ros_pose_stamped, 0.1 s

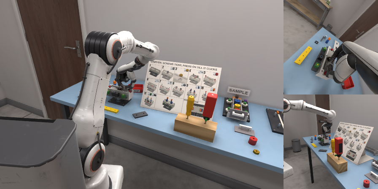R 634 -46 918, 3 7 -100, 42 91 7, 0, tips 24 50 154, 26 78 156, 9 62 95, -14 57 86, -30 57 77. Base. Camera -353 -218 1391, 89 6 -46, 8 -100 2
pose: {position: {x: 0.6345, y: -0.0460, z: 0.9181}, orientation: {x: 0.213, y: 0.976, z: 0.036, w: 0.010}}
gripper: {position: 0.0000}
thumb: {thumb_x: 0.0242, thumb_y: 0.0503, thumb_z: 0.1543}
index: {index_x: 0.0265, index_y: 0.0779, index_z: 0.1564}
middle: {middle_x: 0.0090, middle_y: 0.0617, middle_z: 0.0953}
ring: {ring_x: -0.0136, ring_y: 0.0569, ring_z: 0.0857}
little: {little_x: -0.0297, little_y: 0.0572, little_z: 0.0772}
base: {forward: 0.0000, left: 0.0000, turn_left: 0.000}

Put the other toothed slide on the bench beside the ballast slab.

pose: {position: {x: 0.6341, y: -0.0458, z: 0.9232}, orientation: {x: 0.213, y: 0.976, z: 0.036, w: 0.010}}
thumb: {thumb_x: 0.0255, thumb_y: 0.0607, thumb_z: 0.1500}
index: {index_x: 0.0283, index_y: 0.0673, index_z: 0.1508}
middle: {middle_x: 0.0090, middle_y: 0.0617, middle_z: 0.0913}
ring: {ring_x: -0.0136, ring_y: 0.0579, ring_z: 0.0817}
little: {little_x: -0.0297, little_y: 0.0582, little_z: 0.0742}
base: {forward: 0.0000, left: 0.0001, turn_left: 0.000}
